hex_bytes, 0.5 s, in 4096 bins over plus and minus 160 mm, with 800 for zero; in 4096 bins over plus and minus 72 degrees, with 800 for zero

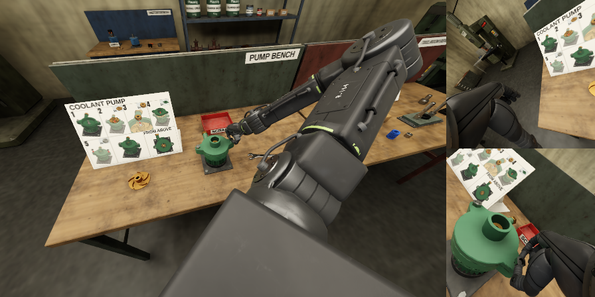R 38 477 484, -8 100 3, -57 -7 82, 5, tips 14 25 90, 15 50 91, 6 36 54, -8 34 49, -18 33 45. L -477 293 122, 0 100 0, 83 0 -56, 81, tips 13 10 103, 18 -89 104, 3 -90 105, -11 -90 102, -24 -88 86. Base. Head -56 48. Camera 598, 0 74 67, 100 0 0

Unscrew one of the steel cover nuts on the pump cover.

81B8157FA7DE7CD1CEFFF8008008008008008008008197ED8008008007FC80C7F58037FB802800800800000800800800800800800800800800800800800800800800800800800800800
